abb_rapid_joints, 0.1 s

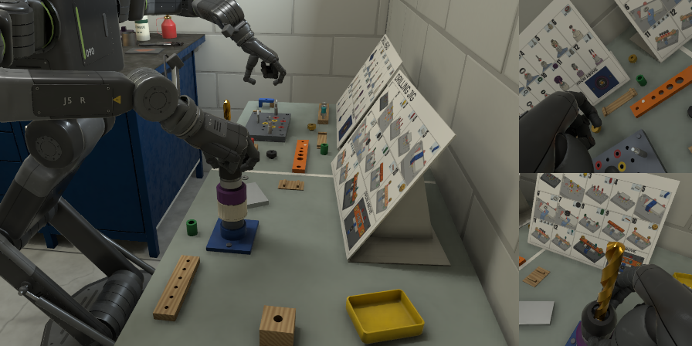R joints 78 79 -88 117 83 -36 41, 434 -257 975, -5 47 -88, 99 11 0, 36, tips 14 20 124, 24 72 125, 6 71 125, -10 43 56, -22 42 51. L joints 76 71 -81 126 51 -68 62, 431 273 971, 0 -1 -100, -100 0 0, 33, tips 15 -14 108, 16 -80 109, 6 -44 74, -10 -41 66, -22 -40 60. Torso joints 328. Base. Camera 595 -978 1334, -13 88 -46, 99 14 -1
T_ROB_R: MoveAbsJ [77.7,79.0,-88.2,116.6,82.8,-36.0,41.4], vmax, fine, tool0;
T_ROB_R: g_MoveTo 36.0;
T_ROB_R: Set_thumb [14.0,20.4,124.3];
T_ROB_R: Set_index [23.8,72.0,125.4];
T_ROB_R: Set_middle [6.4,70.8,125.0];
T_ROB_R: Set_ring [-10.5,42.8,55.8];
T_ROB_R: Set_little [-22.1,41.9,50.8];
T_ROB_L: MoveAbsJ [75.6,70.8,-81.2,126.3,50.6,-68.3,62.0], vmax, fine, tool0;
T_ROB_L: g_MoveTo 32.5;
T_ROB_L: Set_thumb [15.2,-14.1,107.8];
T_ROB_L: Set_index [16.1,-79.8,108.8];
T_ROB_L: Set_middle [6.3,-43.6,74.3];
T_ROB_L: Set_ring [-9.9,-40.7,65.6];
T_ROB_L: Set_little [-21.6,-39.5,59.7];
Set_torso [328.1];
Set_base [0.0,0.0,0.0];

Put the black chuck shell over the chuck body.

T_ROB_R: MoveAbsJ [75.8,79.9,-87.4,125.1,55.2,-41.8,78.4], vmax, fine, tool0;
T_ROB_R: g_MoveTo 21.4;
T_ROB_R: Set_thumb [16.5,36.4,121.3];
T_ROB_R: Set_index [22.6,62.1,123.4];
T_ROB_R: Set_middle [6.2,63.8,123.0];
T_ROB_R: Set_ring [-10.7,43.0,55.8];
T_ROB_R: Set_little [-21.3,41.1,51.4];
T_ROB_L: g_MoveTo 32.8;
T_ROB_L: Set_thumb [15.2,-14.0,107.8];
T_ROB_L: Set_index [16.1,-79.9,108.8];
T_ROB_L: Set_middle [6.3,-44.1,74.6];
T_ROB_L: Set_ring [-9.9,-40.7,65.0];
T_ROB_L: Set_little [-21.5,-39.5,59.8];
Set_base [0.0,-0.1,0.0];
